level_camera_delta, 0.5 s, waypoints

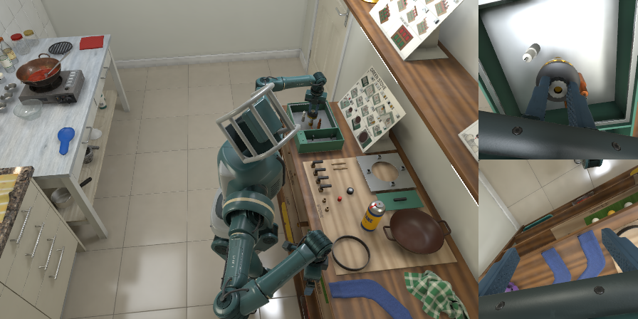R 209 1093 459, 0 100 0, 16 0 99, 110. L 396 1272 1474, 0 100 0, 96 0 -29, 24. Base. Camera 1390, -1 75 66, 100 1 0

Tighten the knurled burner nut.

R500500500 L499500500500631500476 B500500500
